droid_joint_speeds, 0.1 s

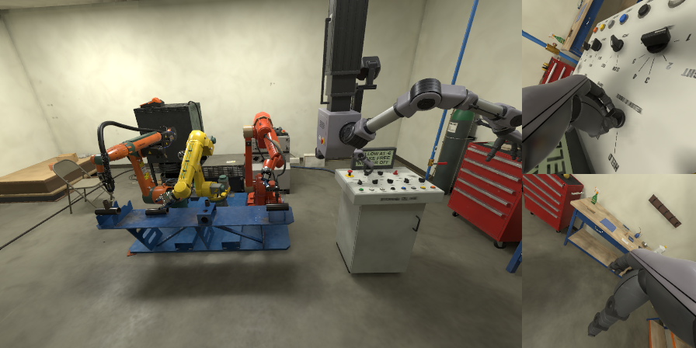R joints -28 138 82 -32 32 170, 593 -425 1381, 0 0 -100, 100 0 0, 96, tips 15 -12 123, 26 105 124, 5 106 125, -16 106 122, -40 102 103. L joints -11 33 105 29 -56 -17, 432 444 949, 3 25 -97, -93 36 6, 9, tips 15 -38 124, 22 -66 125, 5 -58 125, -12 -43 56, -28 -40 51. Torso joints 624. Base. Camera -402 -1341 1744, -5 92 -40, 100 3 -5

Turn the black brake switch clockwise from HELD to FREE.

[0.00, 0.00, 0.00, 0.00, 0.00, 0.00, 0.00, 0.000, 0.000, 0.000, 0.000, 0.000, 0.000, 0.000, 0.000, 0.000, 0.000, 0.000, 0.000, 0.000, 0.000, 0.000, -0.01, 0.14, -0.01, 0.36, 0.04, -0.47, 1.00, 0.000, 0.000, 0.000, 0.000, 0.000, 0.000, 0.000, 0.000, 0.000, 0.000, 0.000, 0.000, 0.000, 0.000, 0.000, 0.000, 0.000, 0.000, 0.00]
